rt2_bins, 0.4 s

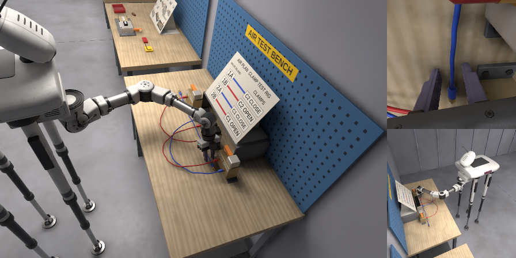R 810 -290 875, 2 -31 -95, 100 7 0, 30. Base. Camera 298 -894 1880, 38 59 -72, 89 -44 11

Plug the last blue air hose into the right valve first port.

0 128 128 128 128 128 128 240 128 128 128
